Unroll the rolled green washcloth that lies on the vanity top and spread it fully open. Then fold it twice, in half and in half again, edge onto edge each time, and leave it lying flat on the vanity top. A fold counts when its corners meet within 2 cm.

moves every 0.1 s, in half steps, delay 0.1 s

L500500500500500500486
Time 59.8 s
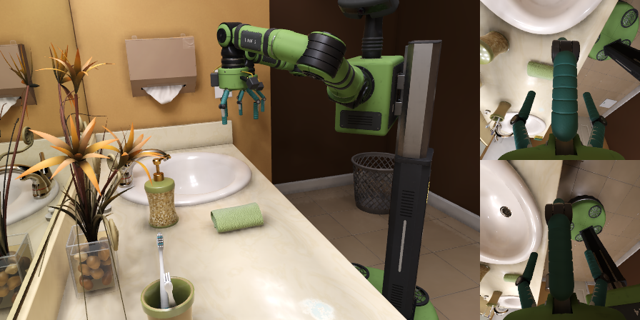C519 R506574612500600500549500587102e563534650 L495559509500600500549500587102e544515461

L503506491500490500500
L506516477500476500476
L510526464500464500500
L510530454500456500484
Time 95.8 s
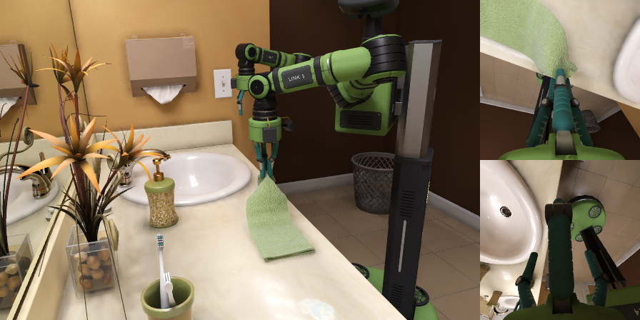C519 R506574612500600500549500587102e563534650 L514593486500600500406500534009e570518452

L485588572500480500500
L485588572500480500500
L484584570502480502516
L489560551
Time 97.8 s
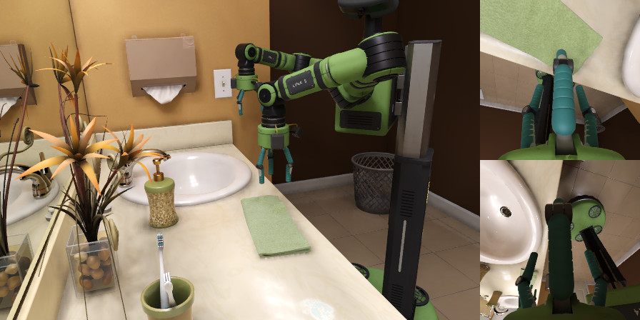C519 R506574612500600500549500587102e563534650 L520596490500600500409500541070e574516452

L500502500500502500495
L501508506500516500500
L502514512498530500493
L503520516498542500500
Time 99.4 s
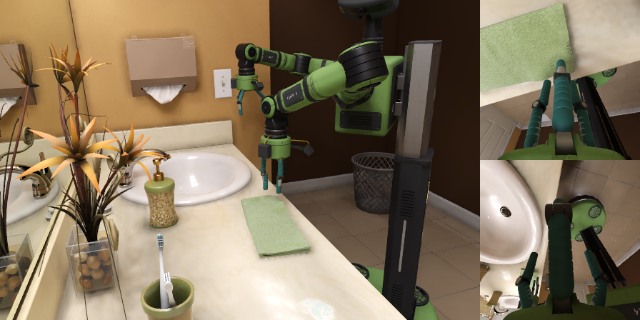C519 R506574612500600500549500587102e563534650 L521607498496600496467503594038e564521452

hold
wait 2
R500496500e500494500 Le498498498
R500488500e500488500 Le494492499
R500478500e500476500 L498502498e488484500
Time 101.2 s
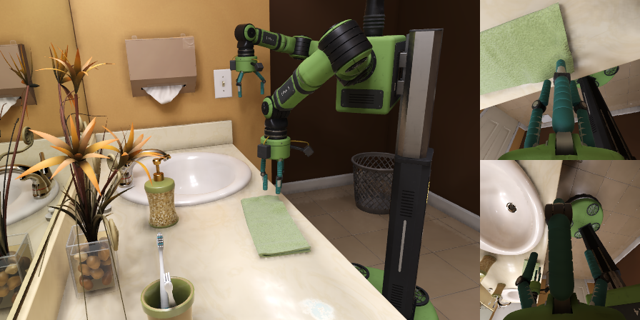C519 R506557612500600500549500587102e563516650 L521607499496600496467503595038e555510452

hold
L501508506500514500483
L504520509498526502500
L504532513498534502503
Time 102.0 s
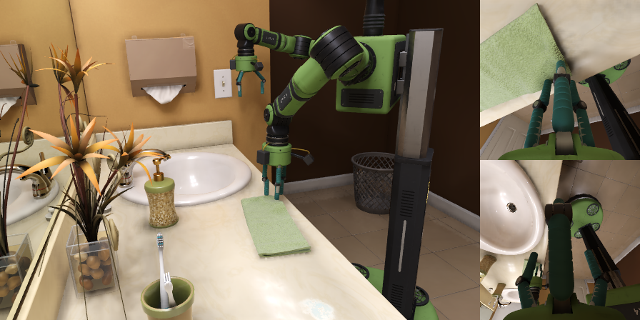C519 R506557612500600500549500587102e563516650 L522614500494600496485503599035e550514453

L500520502500500500490
L500510500500496500492
L502510500500494498490
hold
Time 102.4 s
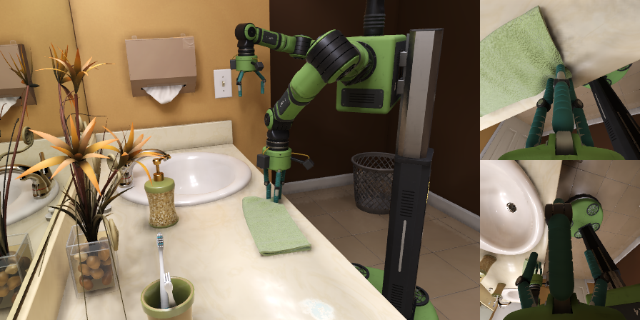C519 R506557613500600500549500587102e563516650 L522616501493600496485503599018e549515454

L504510497502494498491
hold
L504512497502494498494
L504512497500494498494
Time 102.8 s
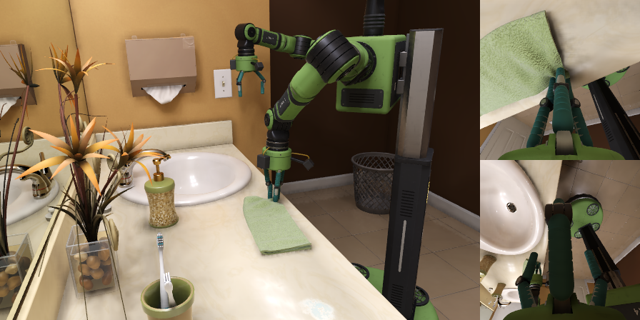C519 R506557613500600500549500587102e563516650 L522616501493600496483503598010e549515454

L504512497500494498495
L504512497500494498495
L504512497502496498495
hold
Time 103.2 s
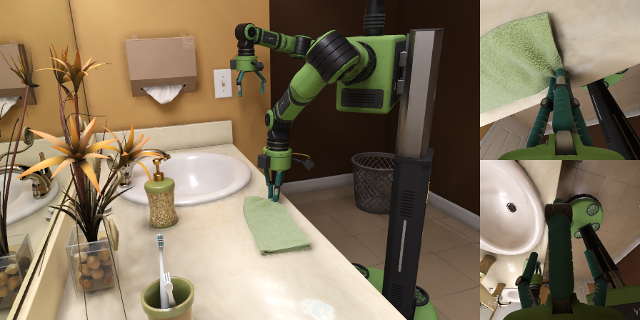C519 R506557613500600500549500587102e563516650 L522616501493600496480503598009e549515454

hold
L504512497499498496500
hold
hold
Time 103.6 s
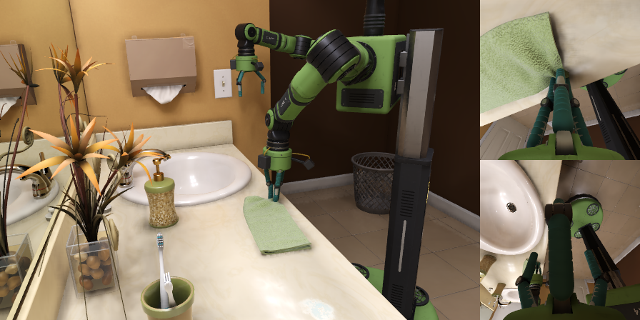C519 R506557613500600500549500587102e563516650 L522616501493600496480503598009e549515454

hold
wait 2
L499490496503504493500
L495470495504508491500
L489448494508510488500
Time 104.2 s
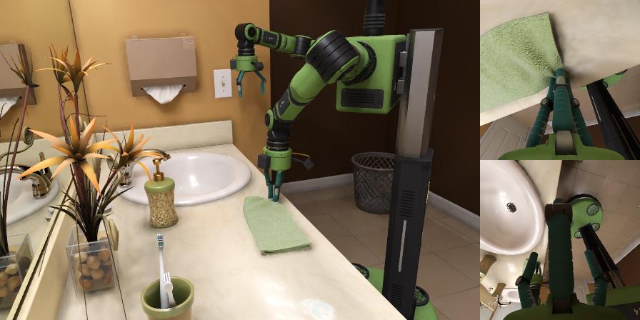C519 R506557613500600500549500587102e563516650 L522615501494600496480503598008e549515453

L487438496508512488500
L492448499
hold
hold
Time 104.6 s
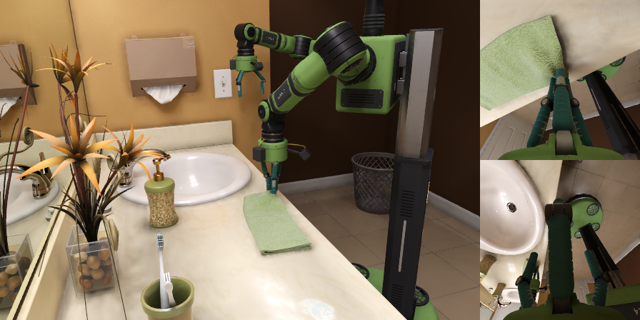C519 R506557612500600500549500587102e563516650 L520607500500600500486500599008e553510453

hold
hold
hold
L466484494500498500500
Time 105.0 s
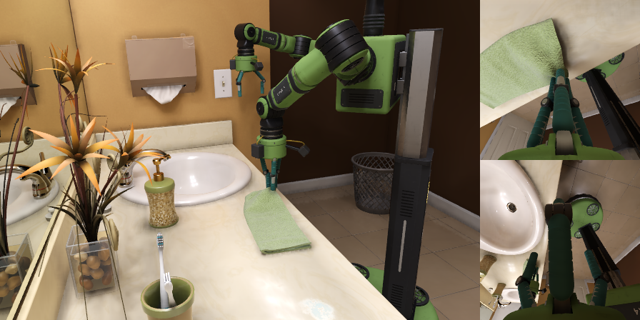C519 R506557612500600500549500587102e563516650 L520606500500600500486500599008e553510453

L433470488
L399458484500496500500
L387460482500496500500
L381470483500494500500
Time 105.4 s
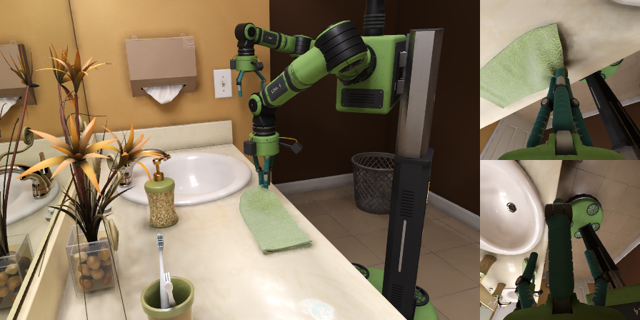C519 R506557612500600500549500587102e563516650 L510602498500600500485500599008e551512453

L381484481500494500500
L381506483500494500500
L387528482
L401548483500496502500
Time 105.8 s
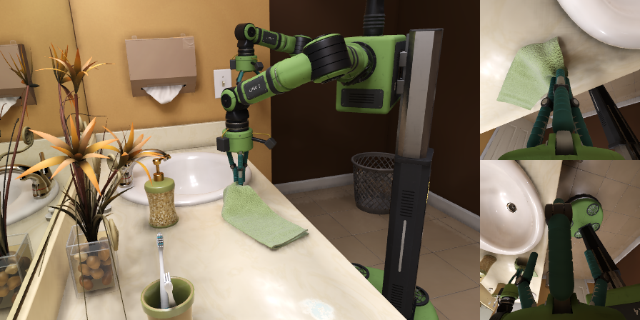C519 R506557612500600500549500587102e563516650 L494599496501600500482500598008e545517455

L418562486
L437570489498496502500
L450570491498498502511
L468550494
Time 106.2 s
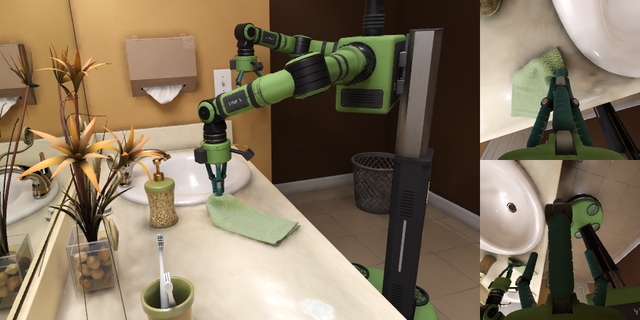C519 R506557612500600500549500587102e563516650 L479609493501600501480500598008e535528460

L481528495498498502525
L493508497
L500494498500498500519
L509462494
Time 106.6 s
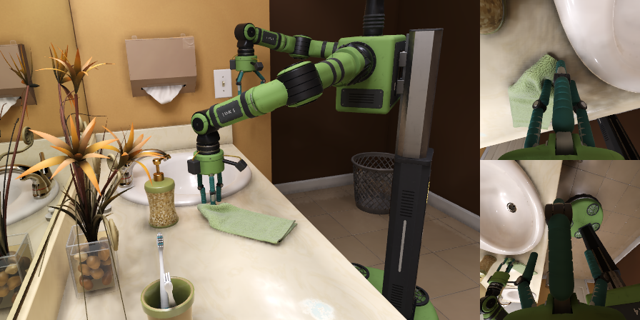C519 R506557612500600500549500587102e563516650 L476613493500600500479500598041e533530462

L522430486500498500506
L551424466500494500500
L584440448500490500505
L610462433500486500500e597414454
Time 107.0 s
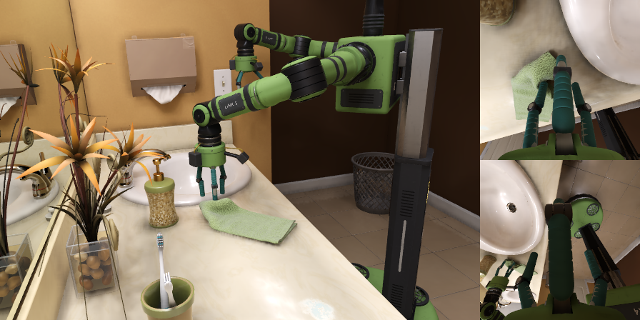C519 R506557612500600500549500587102e563516649 L480604490500600500478500597055e540522457

L623476425500482500504
L628482422502482500500
L630484422502482500505
L630484422502482498500
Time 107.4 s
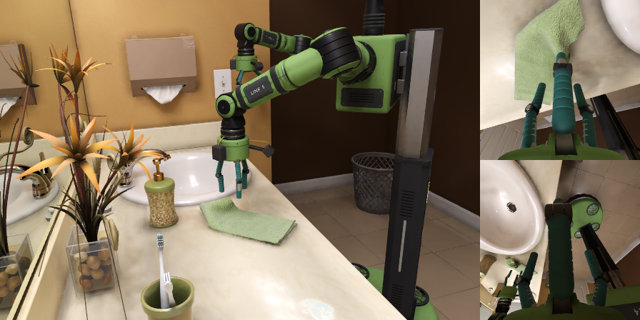C519 R506557612500600500549500587102e563516650 L498600479499600500469500595064e557508452

L630484422500482498504e619428497
L630484422500482498500e619438505
L623484425500482500500
L592488445
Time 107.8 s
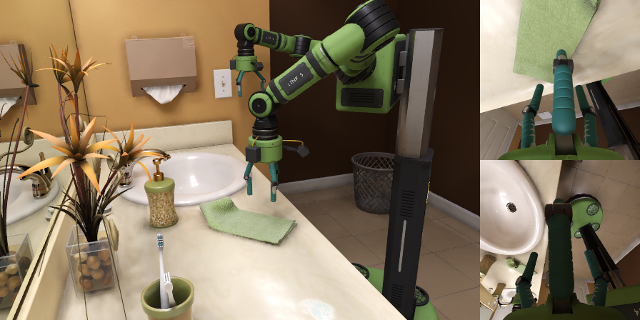C519 R506557612500600500549500587102e563516650 L518598467500600500460500592069e575498452

hold
L520498488
hold
hold
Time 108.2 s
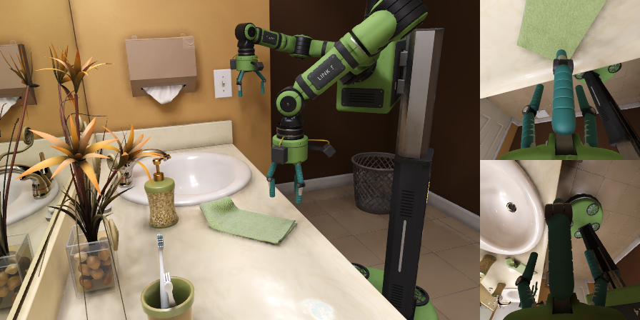C519 R506557612500600500549500587102e563516650 L528596462499600500456499590069e581495453

hold
L497508492502486500496
L494516487502472502491
L488524480505460503500
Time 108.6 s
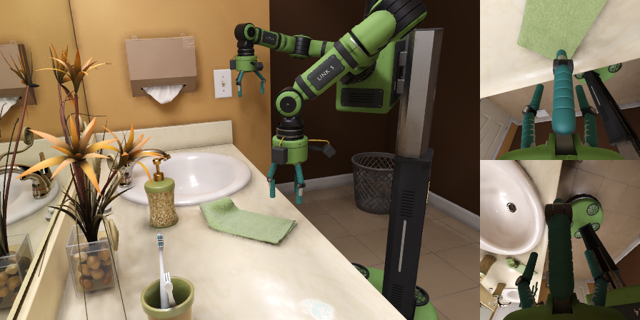C519 R506557612500600500549500587102e563516650 L527597461499600500454499589063e581495453

L486526478505454505495
L486528478505454505500
L486526478505454505496
L488526478505454505500
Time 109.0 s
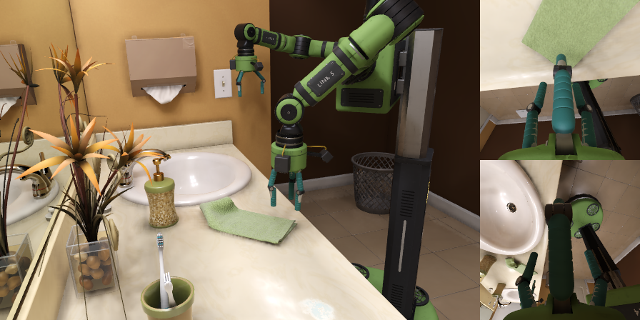C519 R506557612500600500549500587102e563516650 L525601458497600503435496576054e579498452

L486526480505454505496
L489530482505456503500
L489532484505460503500
L494540487502472502500e484524493
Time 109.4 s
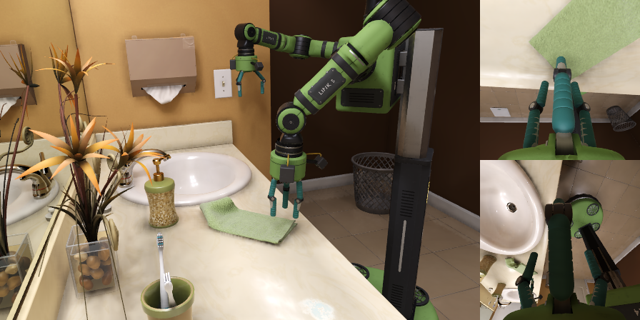C519 R506557612500600500549500587102e563516650 L524605455494600504420493560048e578499452

L494546491
L497552494
L497552496500498500488
L500538498500498502500
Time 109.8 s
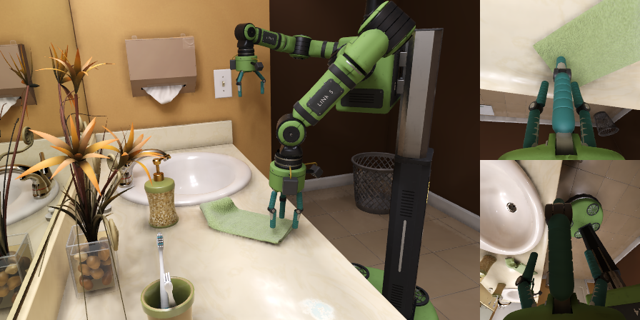C519 R506557612500600500549500587102e563516650 L523611453493600504414492549048e575503450

L500522500500496502478
hold
L502504502500496500490
L502506500500496498490
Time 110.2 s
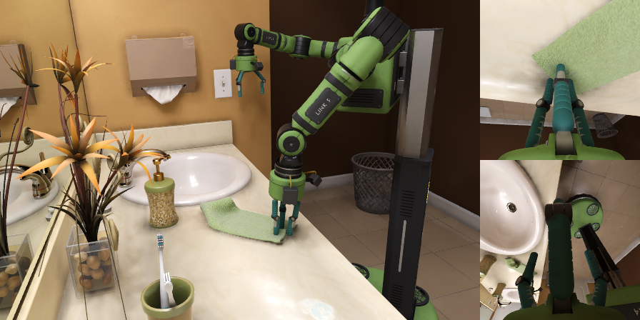C519 R506557613500600500549500587102e563516650 L522616453491600505413490548021e572505450

L500508500500496498491
L500508500500496498493
L500510500500496498495
L502508500500496498495
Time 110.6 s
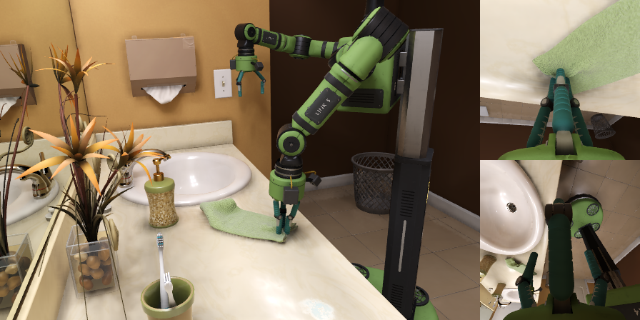C519 R506557613500600500549500587102e563516650 L522616453492600504412491546008e572505450

L502508500500496498500
hold
hold
hold
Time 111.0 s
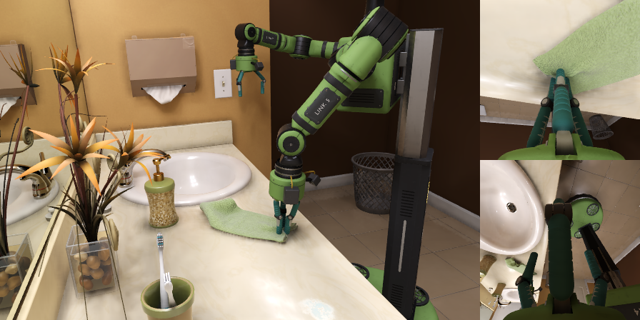C519 R506557613500600500549500587102e563516650 L522616453492600504411491544008e571505450

hold
L495474505499502496500
L490440512499504494500
L483408517497506492500
L482390524494508491500
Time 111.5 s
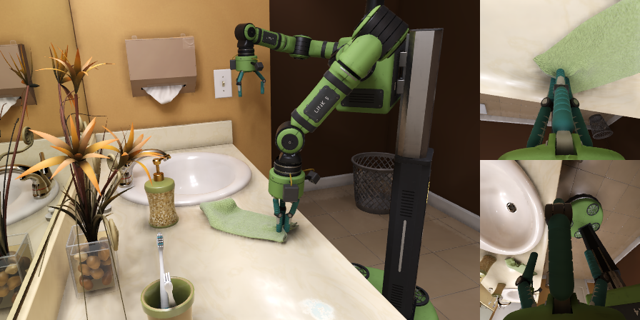C519 R506557612500600500549500587102e563516650 L521612454494600504411493545008e573502451

L481386528494508491500
L480388534494508491500e519464513
L479390540497510492500
L476392549497512494500
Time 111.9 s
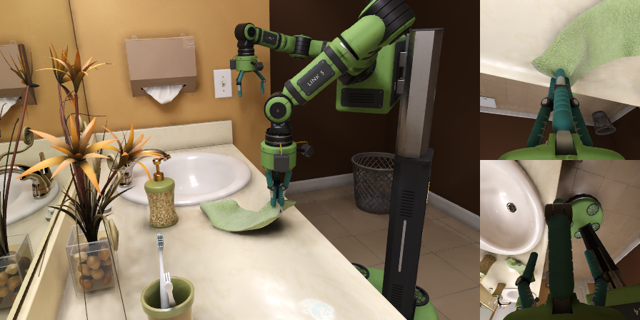C519 R506557612500600500549500587102e563516650 L518594458498600501413498548008e576496453

L476394557499516496500
L476394567500518498500
L475396574500520500500
L473398578500520500500
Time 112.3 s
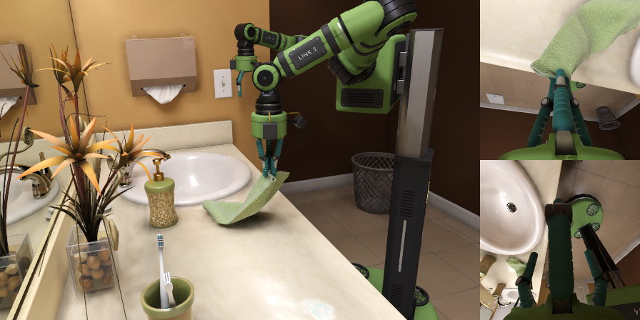C519 R506557612500600500549500587102e563516650 L515578467500600500417500555008e577492455

L474402580502520500500
L476404580502520500500
L480408581502522500500
L486412580500522500500
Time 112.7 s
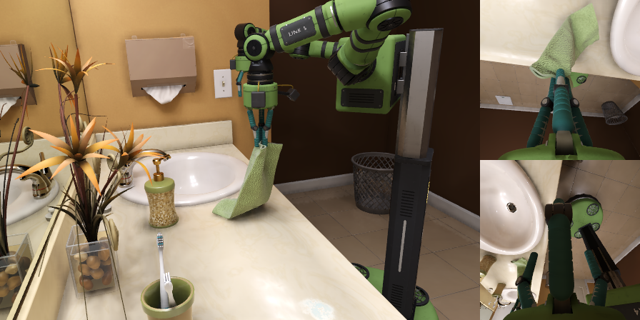C519 R506557612500600500549500587102e563516650 L510563479500600500423500563008e574489456

L492420579500524500500
L496426578502524500500
L499430575502526500500
L501434571502524500500e463498507
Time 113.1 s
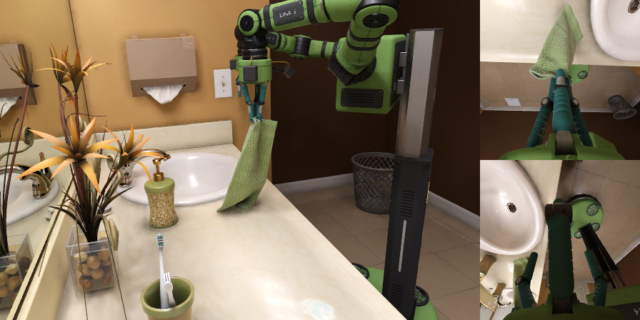C519 R506557612500600500549500587102e563516650 L509550491499600499431500573008e570488457

L503452552500518498500
hold
hold
L498498502502502500500
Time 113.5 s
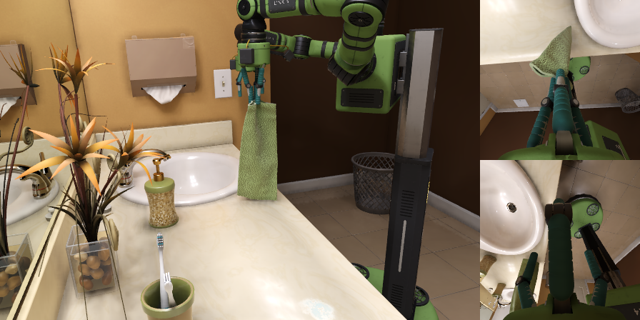C519 R506557612500600500549500587102e563516650 L509543499500600499438501579008e566488458

L500500500
hold
hold
hold
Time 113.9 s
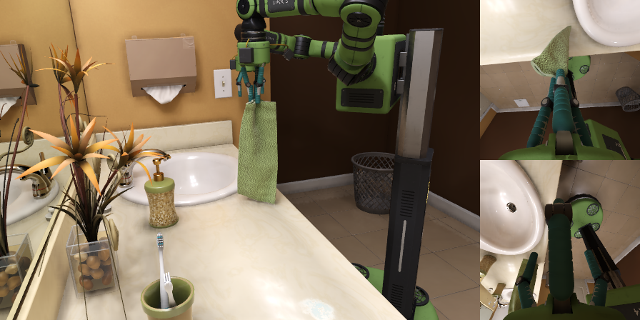C519 R506557612500600500549500587102e563516650 L509543499500600500439500579008e566488458

hold
hold
hold
hold
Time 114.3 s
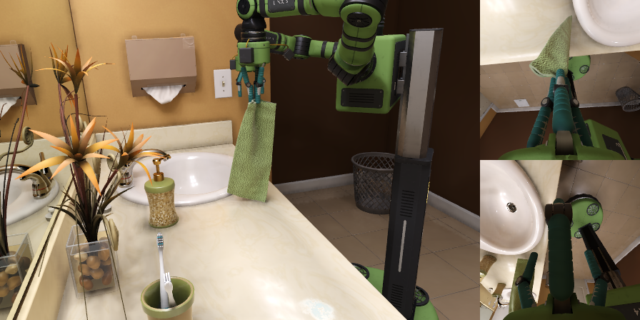C519 R506557612500600500549500587102e563516650 L509543499500600500439500579008e566488458

hold
hold
hold
hold
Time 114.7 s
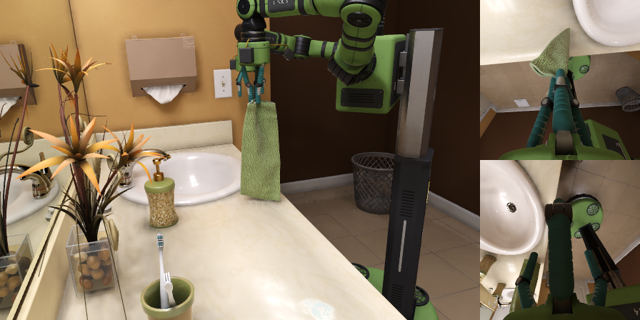C519 R506557612500600500549500587102e563516650 L509543499500600500439500579008e566488458

hold
hold
hold
hold
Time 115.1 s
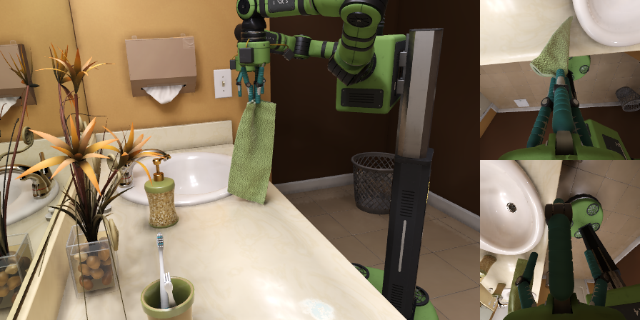C519 R506557612500600500549500587102e563516650 L509543499500600500439500579008e566488458

hold
hold
hold
hold
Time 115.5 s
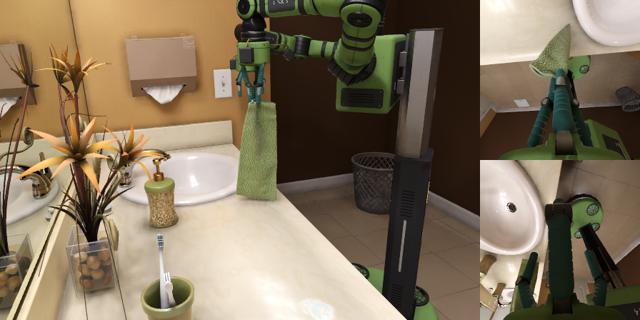C519 R506557612500600500549500587102e563516650 L509543499500600500439500579008e566488458

hold
hold
hold
hold
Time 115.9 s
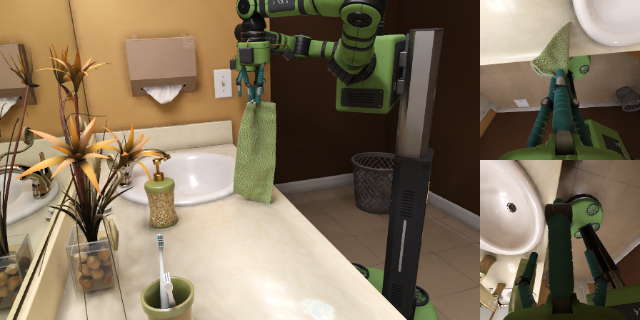C519 R506557612500600500549500587102e563516650 L509543499500600500439500579008e566488458

hold
hold
hold
hold
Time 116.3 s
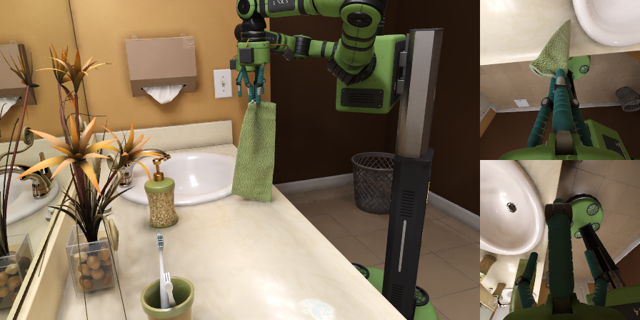C519 R506557612500600500549500587102e563516650 L509543499500600500439500579008e566488458

hold
hold
hold
hold
